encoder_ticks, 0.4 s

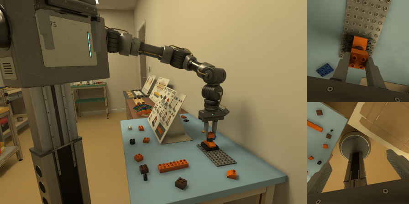R joints 142 21 -109 131 -58 37 -158, 363 -132 487, 0 0 -100, 0 -100 0, 110. L joints 72 42 -95 68 -69 -7 71, 555 410 88, 0 1 -100, -71 -70 0, 31. Torso joints 924. Camera 739 -378 439, -53 81 -23, 84 54 -3
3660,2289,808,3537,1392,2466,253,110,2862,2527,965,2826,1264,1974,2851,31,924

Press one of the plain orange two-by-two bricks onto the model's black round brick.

3658,2286,807,3532,1391,2466,250,110,2850,2517,962,2802,1278,1977,2837,19,924
